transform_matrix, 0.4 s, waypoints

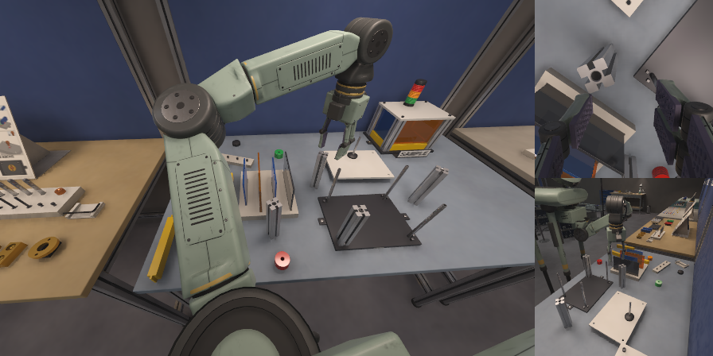R 602 -318 200, 0 0 -100, -90 -44 0, 54. Base. Camera 234 -22 500, 69 -19 -70, -27 -96 0
matrix: 0.437 -0.899 0.000 0.602 -0.899 -0.437 0.002 -0.318 -0.002 -0.001 -1.000 0.200; gripper: 0.054
base: 0.000 0.000 0.000

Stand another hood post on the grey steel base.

matrix: 0.792 -0.610 0.002 0.642 -0.610 -0.792 0.001 -0.323 0.001 -0.002 -1.000 0.187
base: 0.001 0.000 0.000
